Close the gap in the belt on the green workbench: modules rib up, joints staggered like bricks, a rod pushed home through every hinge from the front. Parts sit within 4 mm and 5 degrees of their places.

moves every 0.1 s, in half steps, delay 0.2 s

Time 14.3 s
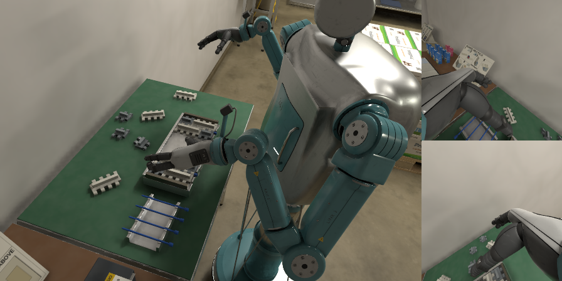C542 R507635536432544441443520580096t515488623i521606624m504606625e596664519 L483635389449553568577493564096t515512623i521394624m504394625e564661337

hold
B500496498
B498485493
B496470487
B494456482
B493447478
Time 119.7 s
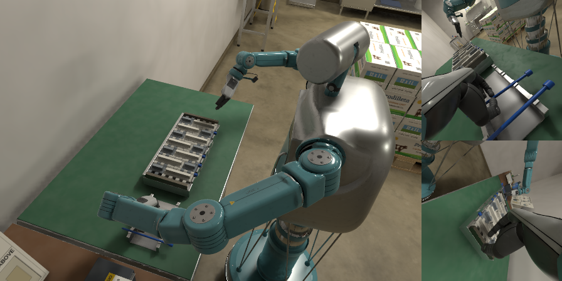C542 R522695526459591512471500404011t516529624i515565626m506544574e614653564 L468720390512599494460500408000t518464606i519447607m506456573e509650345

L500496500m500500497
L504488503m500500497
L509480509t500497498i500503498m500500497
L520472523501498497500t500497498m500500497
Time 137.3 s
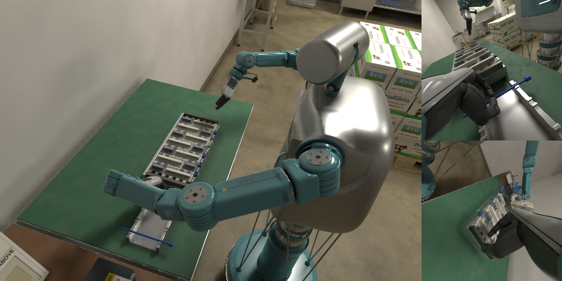C542 R522695526459591512471500404011t516529624i515565626m506544574e614653564 L474720411534594489466501406000t518464607i519448608m507456565e505655362

Lt500502500
Lt500503500i500498500
Lt500503500i500497500
Lt500506501i499492500m500500501
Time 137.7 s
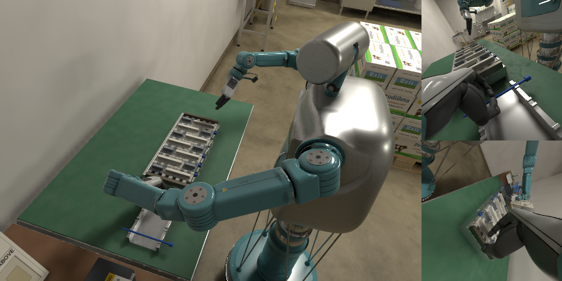C542 R522695526459591512471500404011t516529624i515565626m506544574e614653564 L473720411534594489467501406000t518465606i519447608m507456565e505655362

Lt500504500i499492500m500501505
Lt500502500m499500506
Lm499500506
Lt500499500m500500505
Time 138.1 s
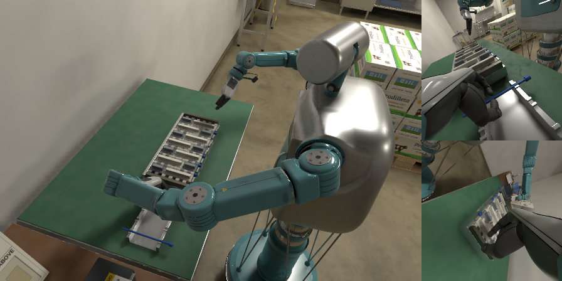C542 R522695526459591512471500404011t516529624i515565626m506544574e614653564 L473720411534594489467501406007t517470607i518439608m507457568e505655362

Lm500500502
Lm500500502
L504502500501498506500
L512504498502498512500e510490456
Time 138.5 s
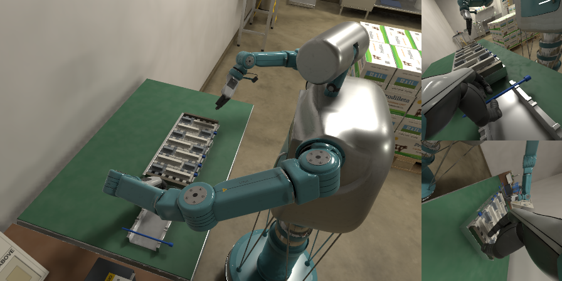C542 R522695526459591512471500404011t516529624i515565626m506544574e614653564 L474720411534594489467501406007t517469607i518438608m506457573e505655362

L521506493506498519500m500500501e516486434
L527506492507498526500
L524506494508498523500
L519504497507498517500
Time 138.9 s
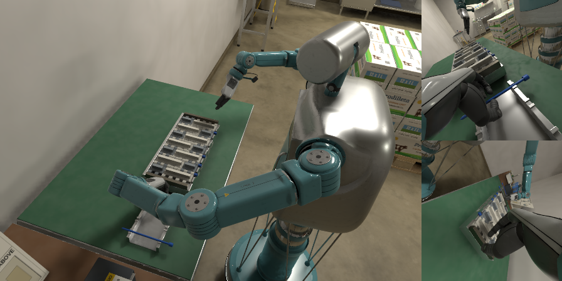C542 R522695526459591512471500404011t516529624i515565626m506544574e614653564 L475721410526596491468500405007t518469607i518438608m506457574e506653354

hold
hold
hold
L500500500500500500500
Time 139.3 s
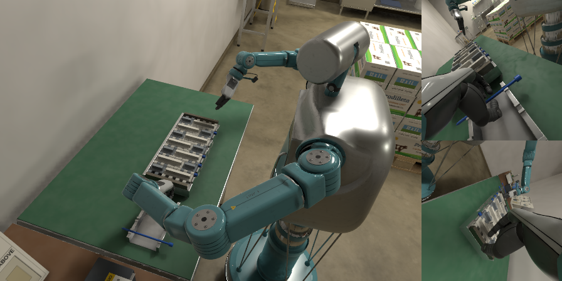C542 R522695526459591512471500404011t516529624i515565626m506544574e614653564 L479722409513599495469500405007t518469607i518438608m506457574e510652343

Lt500497500i500503500
Lt500495500i500505500
Li500505500
Li501506500
Lt500503500i501506500
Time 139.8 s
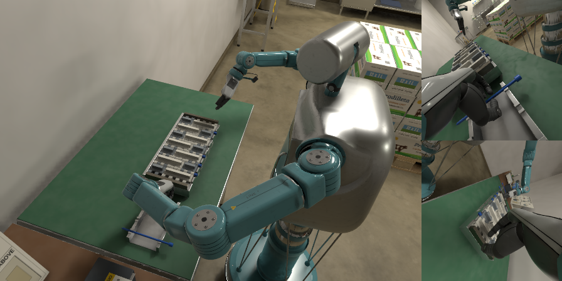C542 R522695526459591512471500404011t516529624i515565626m506544574e614653564 L479722409513599496469500405002t518466607i518441608m506457574e510652343

Li501506499
Lt500501499i500501499
Lt500496498i500502498m500500498
Lt501493497i501503497m500500497
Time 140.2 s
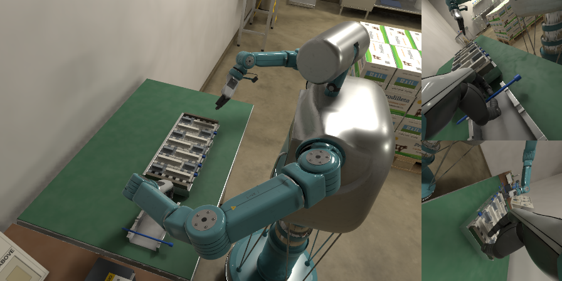C542 R522695526459591512471500404011t516529624i515565626m506544574e614653564 L479722409513599496469500405000t517467607i519446608m506457574e510652343

Lt500496500i500502500m500500501
Lt500499500m500500501
Lt500498499i500502499m500500499
L500498500t501496498i501504498m500500497
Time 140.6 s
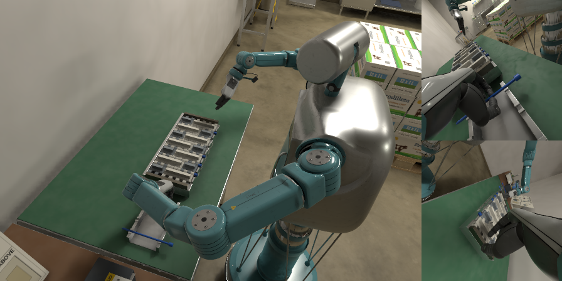C542 R522695526459591512471500404011t516529624i515565626m506544574e614653564 L479722409513599496469500405000t518464606i519448607m506457572e510652343

L500494500m500500497
L500488500t501495498i501505498m500500497
L500484500t500495498m500500497
L500482500m500500497
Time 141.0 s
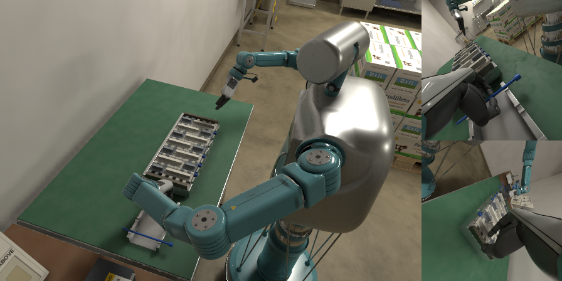C542 R522695526459591512471500404011t516529624i515565626m506544574e614653564 L479721409513599496469500405000t518464606i519448607m506457571e510652343

L500482500m500500497
L500482500
L500482500m500500497
L500486500
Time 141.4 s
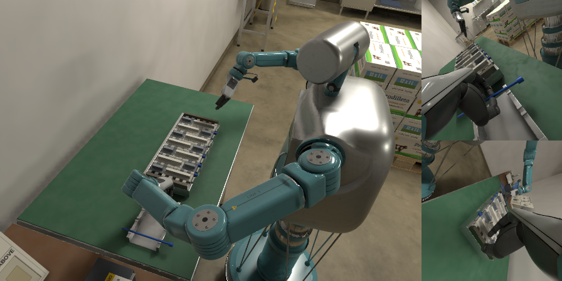C542 R522695526459591512471500404011t516529624i515565626m506544574e614653564 L479718409513599496469500405000t517464606i520449607m506457567e510651342

L500492500
Lm500499498
hold
hold
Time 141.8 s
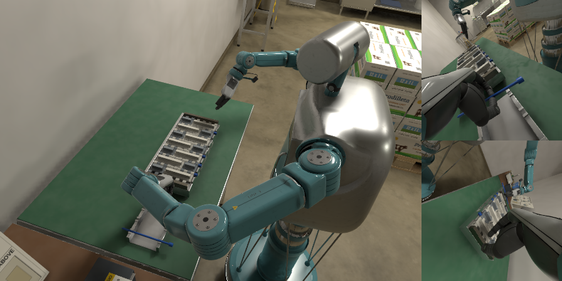C542 R522695526459591512471500404011t516529624i515565626m506544574e614653564 L479715409513599496469500405000t517464606i520449607m506457565e510649342

hold
L506492506
L511482512
L521466521500498500500
L534456532
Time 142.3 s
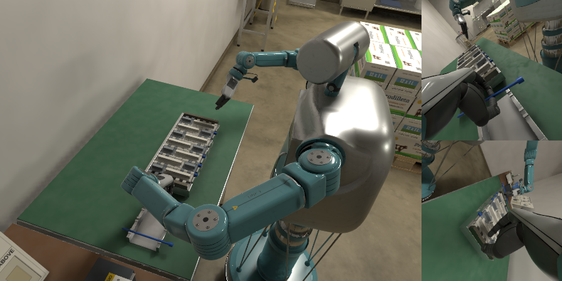C542 R522695526460591512471500404011t516529624i515565626m506544574e614653564 L479714410513599496469500405000t517464606i520449607m506456563e510649342

L547454543501496502500e500476491
L557460553e498476497
L566472562500496500500
L572486568502496499500
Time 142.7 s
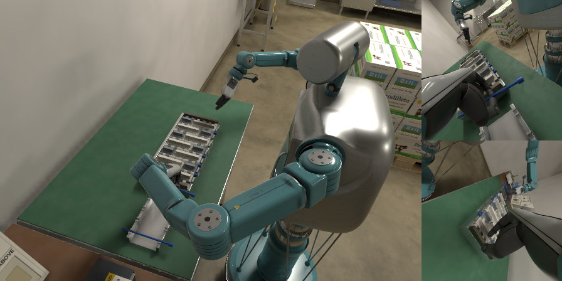C542 R522695526459591512471500404011t516529624i515565626m506544574e614653564 L486706416513599496470500404000t517464606i520449607m506456563e511646340

L573498569502494499500
L573504569
L573508569500496500500e480498538
L573510569501494502500e480498546
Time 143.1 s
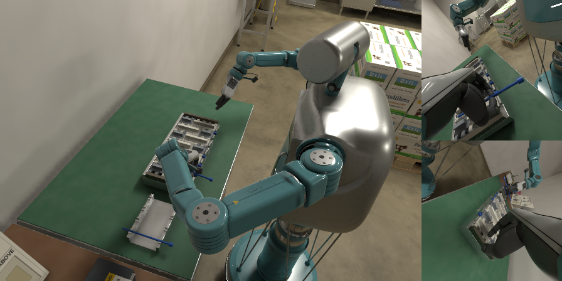C542 R522695526460591512471500404011t516529624i515565626m506544574e614653564 L501702430512599496474500404000t517464606i520449607m506456563e509644343

L573512569503494501500e481502552
L573512569502494499500
L572512568
L572512568501496502500
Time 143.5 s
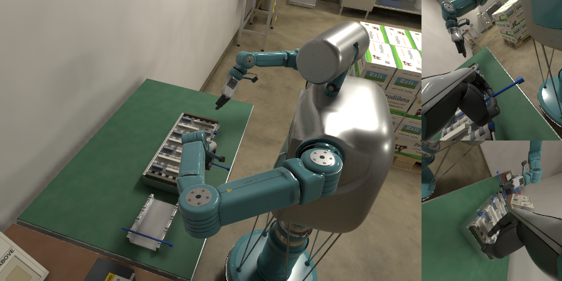C542 R522695526459591512471500404011t516529624i515565626m506544574e614653564 L516704445512599497477500403000t517464606i520449607m506456563e505644353

L570520564501494502500
L563528561
L549538551502496499500
L531542540
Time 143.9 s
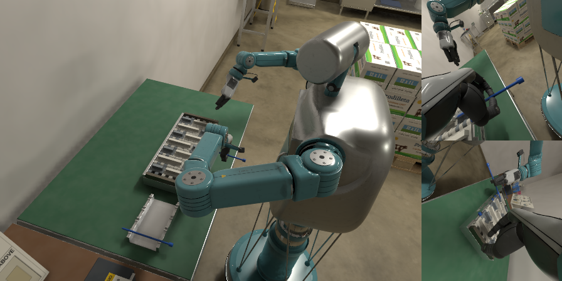C542 R522695526460591512471500404011t516529624i515565626m506544574e614653564 L532708459511599497480499402000t517464606i520449607m506456563e502647368

L513540527
L498532517501498502500
L491518509t502496498m500499499
L491506505
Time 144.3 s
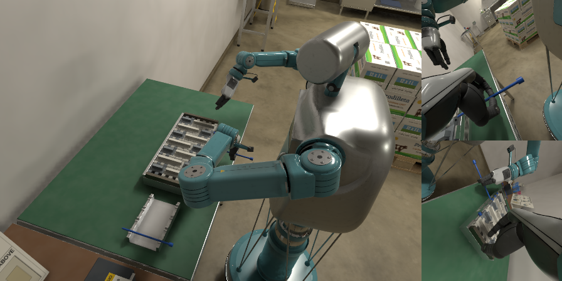C542 R522695526460591512471500404011t516529624i515565626m506544574e614653564 L539716468512599498482500402000t517464606i520449607m506456563e503655378

L494502501
hold
hold
hold
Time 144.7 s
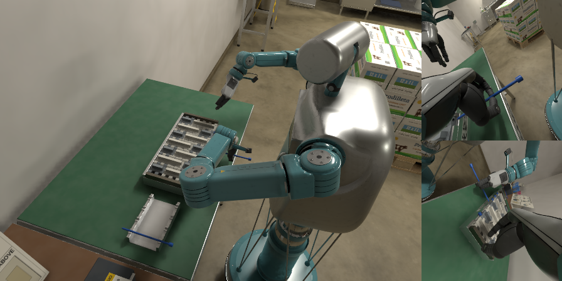C542 R522695526459591512471500404011t516529624i515565626m506544574e614653564 L537718469511599498483500401000t518464606i520449607m506455562e504656379

hold
L498500501500502500500
L494498501500506500500
L492498502500506500500
L492500502499506498500
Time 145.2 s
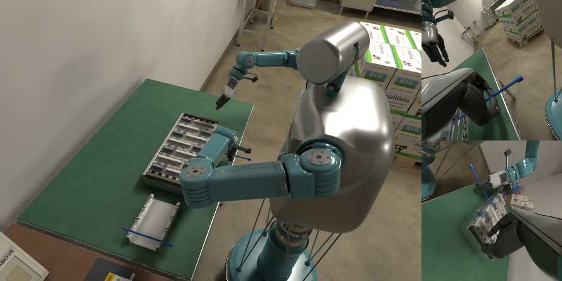C542 R522695526459591512471500404011t516529624i515565626m506544574e614653564 L537718469511599498482500402000t518464606i520449607m506455562e504656379

L494500501
hold
hold
hold
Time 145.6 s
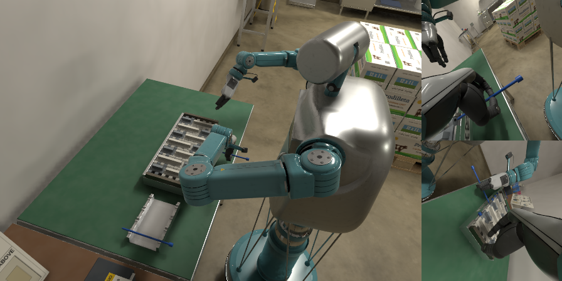C542 R522695526460591512471500404011t516529624i515565626m506544574e614653564 L536718469512599497479500402000t518464606i520449607m506455562e503655380

hold
L499500503500502500500e497492504
L497500502
L493500504
L490500503
L489500504
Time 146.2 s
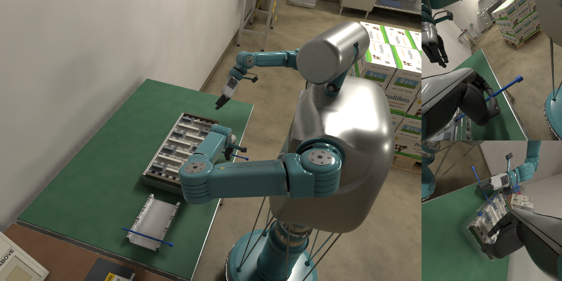C542 R522695526459591512471500404011t516529624i515565626m506544574e614653564 L535718470512599497478500403000t518464606i520449607m506455562e503654381

L489500504
L494500501
hold
hold
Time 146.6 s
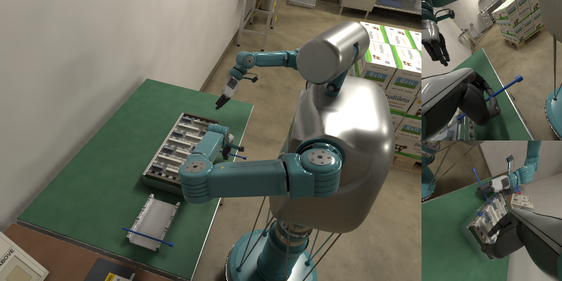C542 R522695526459591512471500404011t516529624i515565626m506544574e614653564 L533718471512599497478500403000t518464606i520449607m506455562e503654381

hold
L497500502
L492500502
L490500503
L489500504
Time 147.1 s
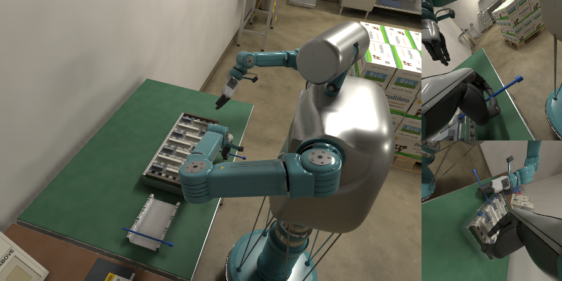C542 R522695526459591512471500404011t516529624i515565626m506544574e614653564 L532718471512599497478500403000t518464606i520449607m506455562e503654381

L489500504
L488500502
L489500501
L489500504
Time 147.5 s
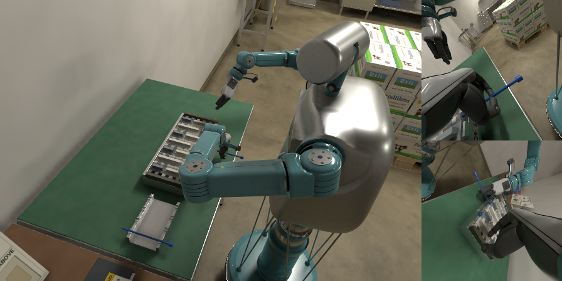C542 R522695526459591512471500404011t516529624i515565626m506544574e614653564 L530718471512599497478500403000t518464606i520449607m506455562e503654381

L489500504
L489500504
L489500501501500502500
L490500503t501496499i501505497
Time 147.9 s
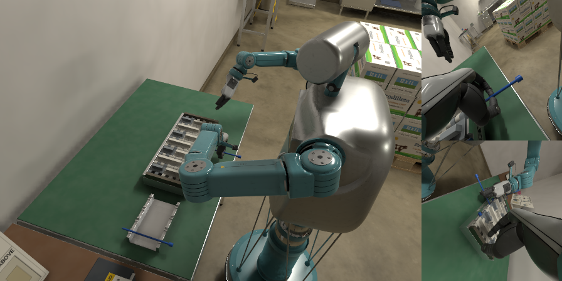C542 R522695526459591512471500404011t516529624i515565626m506544574e614653564 L527718472512599497478500403000t518464606i520449607m506455562e503653382

L492500502
hold
hold
hold
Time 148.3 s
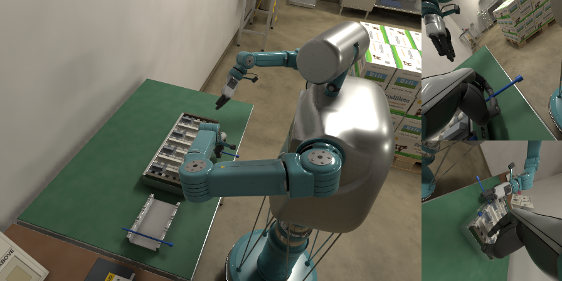C542 R522695526459591512471500404011t516529624i515565626m506544574e614653564 L526718473511599498478500403000t518464606i520449607m506455562e503653382

hold
L498500501t500496499
L496500500t500499500i500502499
L494500501t500501500i500499500
L498502501
L511500499500502500500t500502500i500498500
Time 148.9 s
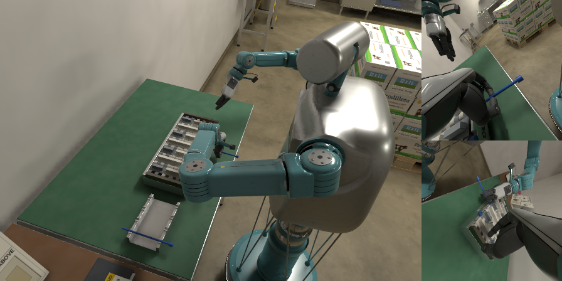C542 R522695526459591512471500404011t516529624i515565626m506544574e614653564 L525718473511599498478500403000t518464607i520449607m506455562e503653382

L527500492502504503500t500503500i500498500
L550500484502504508500t500505500i499494500m500500501e499494494
L572500478503506510500t499510500i498486500m500501505e500498496
L583498477501508511500i498486500m500501506
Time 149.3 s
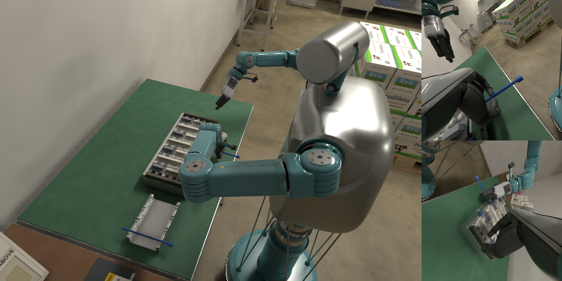C542 R522695526460591512471500404011t516529624i515565626m506544574e614653564 L527718472510599498476500403001t518467607i520447608m506455562e503654381

L580500476501506511500t499505500i498490500m500500506
L561500482502504508500t500500499m500500506
L539500488502504503500t500499500m500500505
L518500495t500499500m500501505
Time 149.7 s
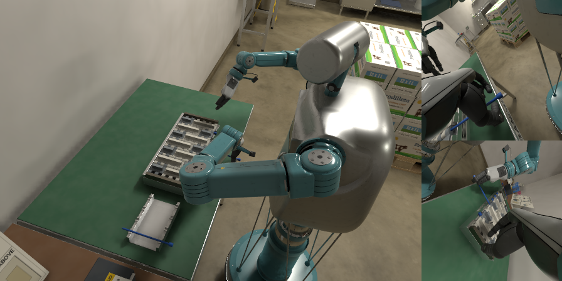C542 R522695526460591512471500404011t516529624i515565626m506544574e614653564 L543718467502600499472500404017t517476607i518433608m506456568e503655381

hold
hold
hold
hold
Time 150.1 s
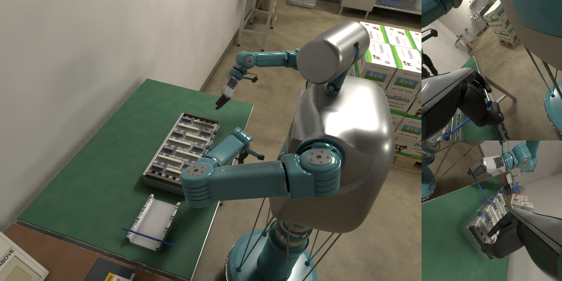C542 R522695526459591512471500404011t516529624i515565626m506544574e614653564 L548718466500600500471500404016t517475606i517432608m506456574e504657381

L497500504t500495500i500505500
L493502508
L486504517
L481506520498498501500t500499499i500501499m500500499
L475504521499498503500t500498498i500503498m500500497
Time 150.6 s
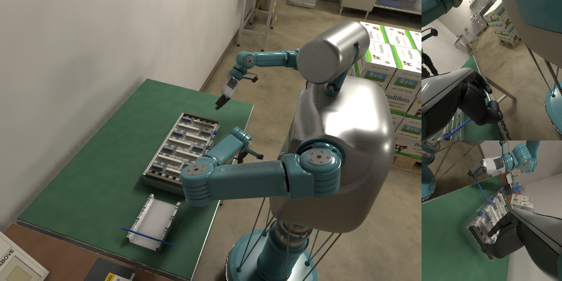C542 R522695526459591512471500404011t516529624i515565626m506544574e614653564 L547719467500600500470500404010t517471607i518435608m506456574e504657382

L471500518503500505500t501497498i501504498
L463496516503500510500t500500501i500500501m500500501
L458494514504500516500t500500501i500500501
L452492517507500521500t500501501i499498501
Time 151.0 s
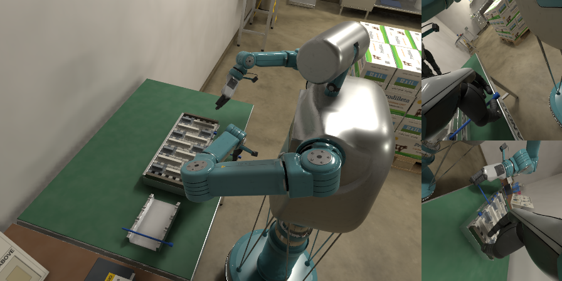C542 R522695526459591512471500404011t516529624i515565626m506544574e614653564 L541719471498600501471500404006t518468605i518439606m507456572e504656384

L446494518509500525500e496486505
L442494519507500526500e497486506
L442496519507500526500
L448496517507500526500
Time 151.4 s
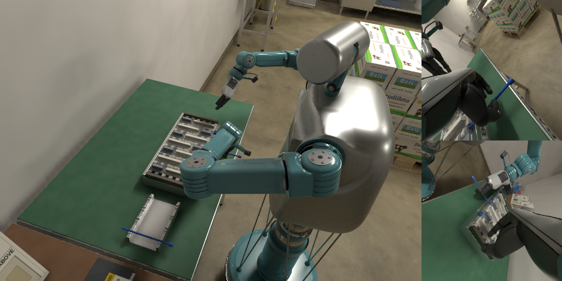C542 R522695526459591512471500404011t516529624i515565626m506544574e614653564 L530718475482598506471500404008t518470606i518437607m507456574e503654385

L454498516507500521500t499500500
L460498515503500514500t498499500
L468500513502500508500
L479500512t497498499
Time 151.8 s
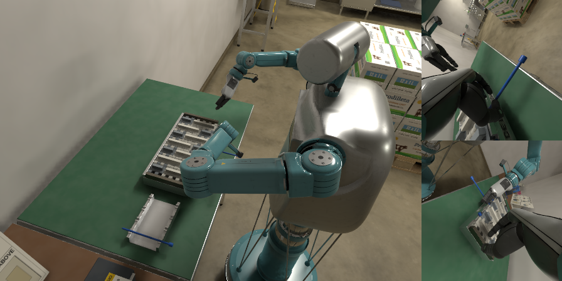C542 R522695525459591512471500404011t516529624i515565626m506544574e614653564 L519717478467594510471500404009t520471607i518437607m507456574e503653385

L487502509501500502500t496497499
hold
hold
Lt495496498
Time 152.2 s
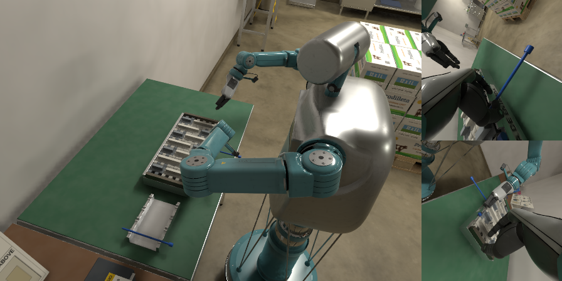C542 R523695525459591512471500404011t516529624i515565626m506544574e614653564 L515717479464593510471500404010t519472607i518437607m507456574e503652385

Lt495495498
L497502506t495498498i500496500
L498500501t494500498i499495500
L503500494t495501498
L509500488499498494500t495501499
L519502485498498488500
L529504486495496478500t502502501
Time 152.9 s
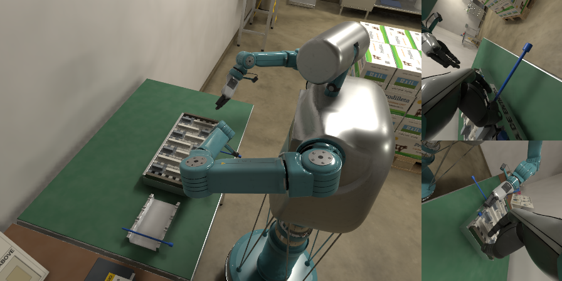C542 R522695526460591512471500404011t516529624i515565626m506544574e614653564 L515717478464593511471500404013t515473606i517432608m507456574e503653384

L537508489492494468500t504502501
L541508491491492464500e499494503
L541508491491492464500
L541508491491492464500
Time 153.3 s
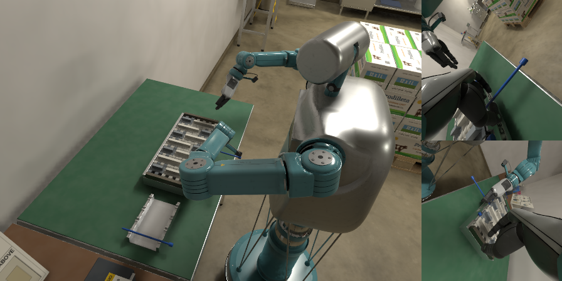C542 R522695526459591512471500404011t516529624i515565626m506544574e614653564 L521718475478597506474500403015t515474606i517432608m507456574e503653383

L541508491492494465500
L533506493495496471500
L522504495497496479500
L511502496498496488500
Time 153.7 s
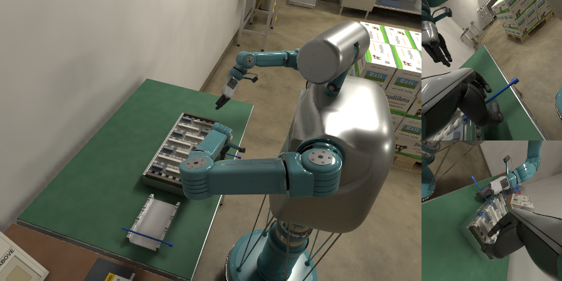C542 R522695526460591512471500404011t516529624i515565626m506544574e614653564 L531719473504600500479500402016t517475606i517432608m507456574e503653383

hold
L500500500
hold
hold
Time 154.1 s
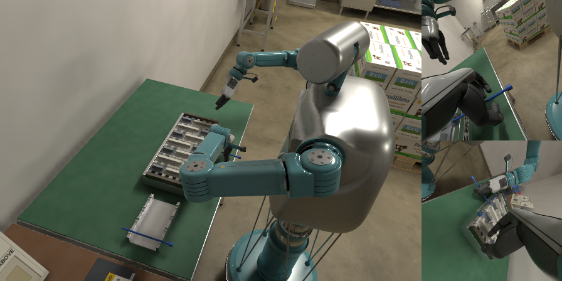C542 R522695526459591512471500404011t516529624i515565626m506544574e614653564 L535720472514599498482501402016t517475606i517432608m507456574e503655382

Lt501495500i501505500
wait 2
Li500505500
Lt500499500i500505500
Lt500498500i500505500
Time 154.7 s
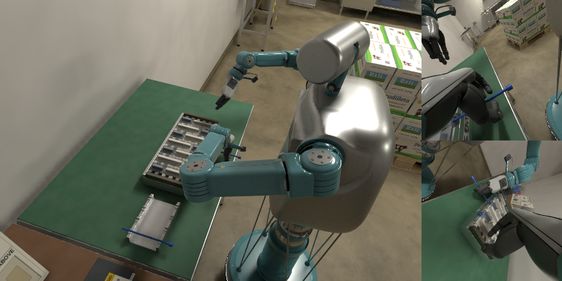C542 R522695526459591512471500404011t516529624i515565626m506544574e614653564 L535720472514599498482501402009t517471606i518436608m507456574e503655382

Lt500497500i501505500
Lt500496500i501505500
Lt500496500i501505500
Lt500496500i500505500
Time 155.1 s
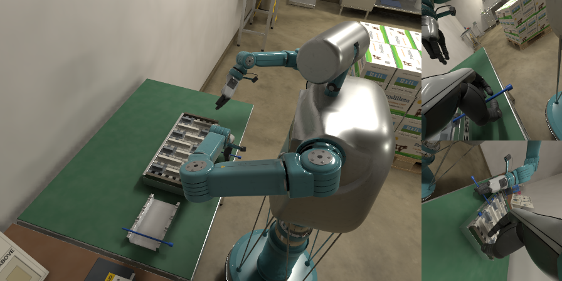C542 R522695526459591512471500404011t516529624i515565626m506544574e614653564 L535720472514599498482501402003t517468606i518442608m507456574e503655382

Lt500497500i500505500
Lt500501500i500501500
Lt500500498i500502498m500500499
Lt501497497i501503497m500500497
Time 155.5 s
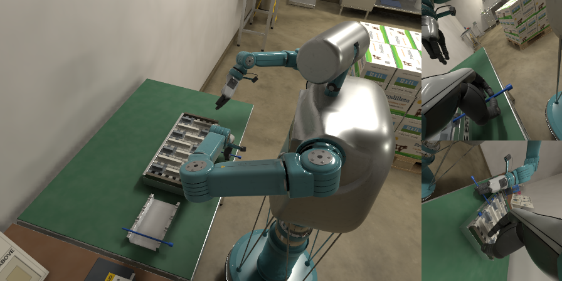C542 R522695526459591512471500404011t516529624i515565626m506544574e614653564 L535720472514599498482501402000t518465607i519447608m507456574e503655382

L499498498t501496497i501504497
L495496496t501495498i501504498m500500497
L494492494m500500497
L494492494t500496499m500500497
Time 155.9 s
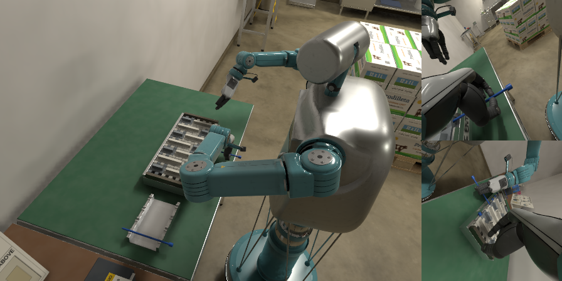C542 R522695526459591512471500404011t516529624i515565626m506544574e614653564 L535720472514599498482501402000t518465605i519448607m507456572e503654382

L494492494i500504498m500500497
L494492494m500500497
L494494497
L491498500m500500497
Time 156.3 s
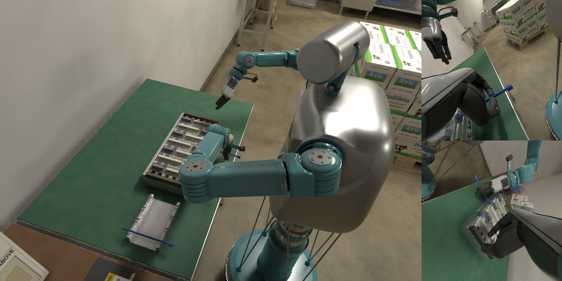C542 R522695526459591512471500404011t516529624i515565626m506544574e614653564 L533718471514599498482501402000t518464606i519448607m507456568e503653381

L489500504
L489500504m500500497
L489500504
L489500504
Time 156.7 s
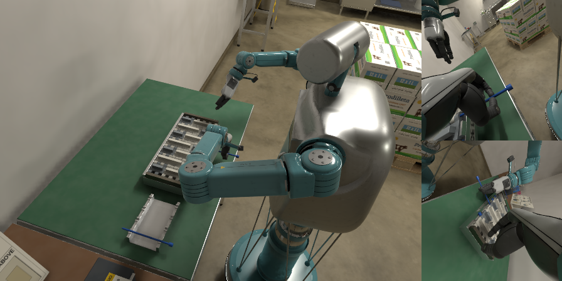C542 R522695526459591512471500404011t516529624i515565626m506544574e614653564 L532718471514599498482501402000t517464606i519448607m507456565e503653380

L489500504m500499499
L489500504
L489500504
L490500503
